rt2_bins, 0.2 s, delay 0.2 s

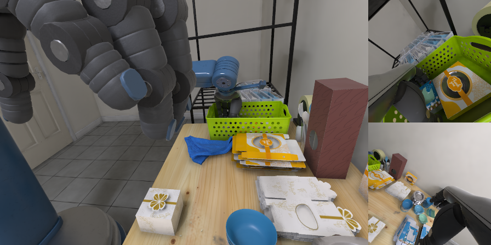R 738 -259 1106, 0 0 -100, 100 0 0, 136, tips 21 -15 175, 30 148 177, 6 149 178, -18 150 173, -40 147 146. L 865 350 782, -3 -1 -100, -5 -100 1, 100, tips 20 -5 176, 30 -127 178, 6 -127 178, -18 -128 173, -38 -125 155. Camera 863 -388 1145, -26 88 -41, 97 22 -13

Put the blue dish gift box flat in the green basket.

0 128 128 128 128 128 128 0 128 128 128 128 128 128 128 128 128 128 128 128 128 128 128 128 129 161 128 128 128 64 129 126 128 128 128 128 128 128 128 128 128 128 128 128 128
